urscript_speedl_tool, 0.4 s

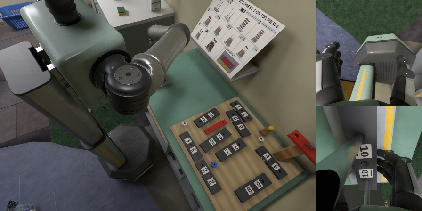R -10 826 781, -1 100 1, -91 0 -42, 49, tips 0 -44 145, 23 24 146, 0 22 147, -23 24 147. L -532 1230 654, -5 98 -20, 89 13 43, 126, tips 0 76 145, 23 -74 147, 0 -74 147, -23 -74 147. Base. Camera 1701, 2 86 51, 100 -2 0

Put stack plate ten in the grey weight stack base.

speedl(in_tool([0.000, 0.000, 0.000, 0.00, 0.00, 0.00]), a=5) # right
rq_move(148) # right
set_thumb([0.000, -0.026, 0.002]) # right
set_index([0.000, 0.016, 0.002]) # right
set_middle([0.000, 0.018, 0.003]) # right
set_ring([0.000, 0.016, 0.002]) # right
speedl(in_tool([0.000, 0.000, 0.000, 0.00, 0.00, 0.00]), a=5) # left
rq_move(0) # left
set_thumb([0.000, 0.000, 0.000]) # left
set_index([0.000, 0.000, 0.000]) # left
set_middle([0.000, 0.000, 0.000]) # left
set_ring([0.000, 0.000, 0.000]) # left
set_base([0.000, 0.000, 0.000])
